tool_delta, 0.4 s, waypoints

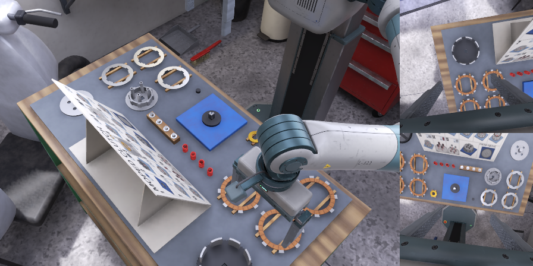R 16 574 792, 0 100 0, -66 0 75, 128. L 122 695 301, 0 100 0, -66 0 75, 128. Camera 909, 0 81 59, 100 1 0

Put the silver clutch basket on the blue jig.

R520519527500500512500 L524503526
